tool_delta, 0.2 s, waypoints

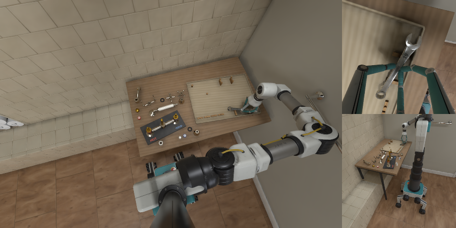R 524 1069 441, 0 100 0, -7 0 -100, 10, tips 0 -17 198, 4 8 196, -4 8 196. Base. Camera 1865, -1 93 36, 100 1 0

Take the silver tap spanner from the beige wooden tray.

R500500509500500500510t500526490i479481488m521482488 B500500500
